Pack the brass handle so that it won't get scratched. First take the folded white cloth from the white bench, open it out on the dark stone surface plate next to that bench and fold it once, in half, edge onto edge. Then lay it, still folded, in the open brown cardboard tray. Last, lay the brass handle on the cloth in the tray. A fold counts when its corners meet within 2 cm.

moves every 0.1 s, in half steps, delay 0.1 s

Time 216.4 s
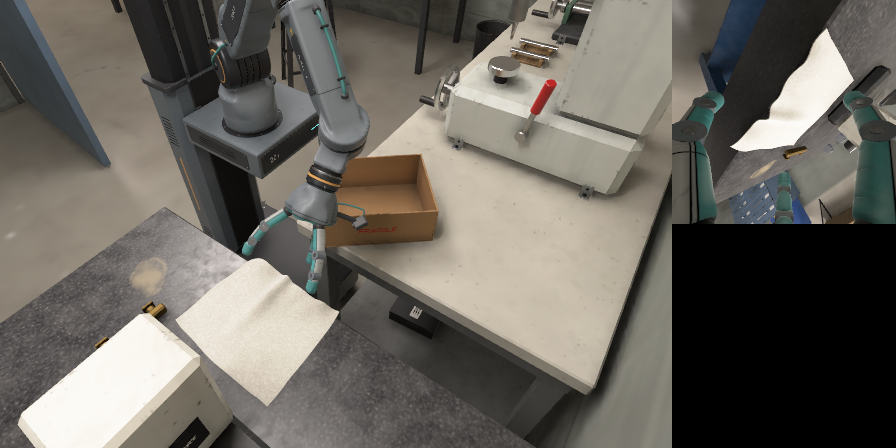C547 R474656370459574447462433436142t500420646i570540647m431540647e471549448

R500558500472506513500
R502552498473506510500
R500546498477506510500
R500530500483502507500
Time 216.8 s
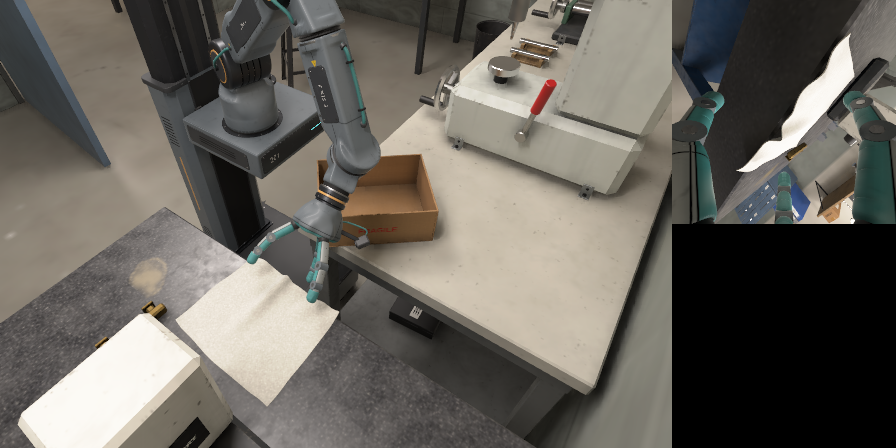C547 R474664370453562438464422449142t500420646i570540647m431540647e479557443

hold
R498504502496500501500
hold
hold
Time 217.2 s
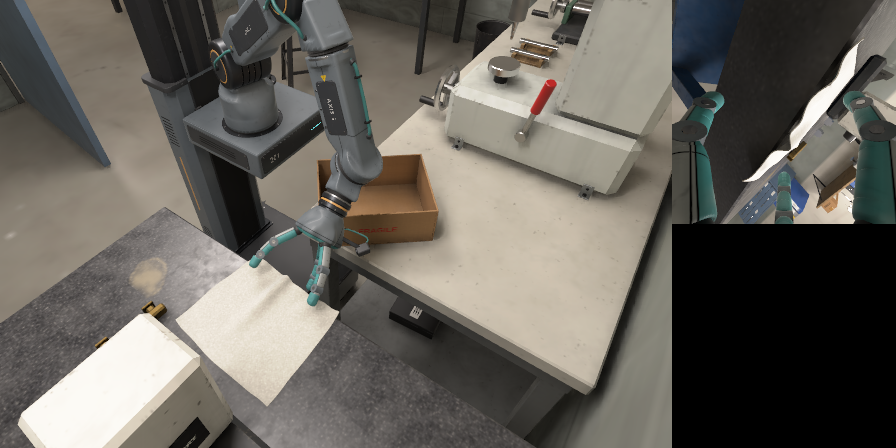C547 R474667370451557434466418454142t500420646i570540647m431540647e483562441

hold
hold
hold
R498498498
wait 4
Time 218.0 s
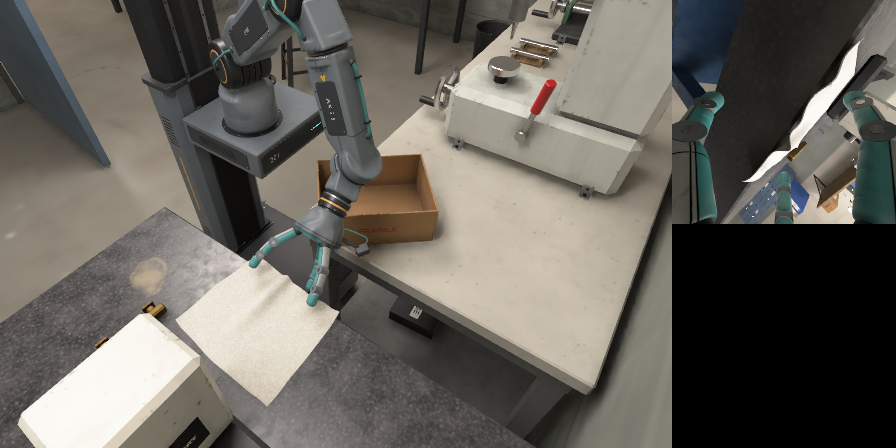C547 R474667369451557435466418454142t500420646i570540647m431540647e483562441

R504508497500504500500
R509516494500506500500
R511522492
R509522494500504500500
R504516497
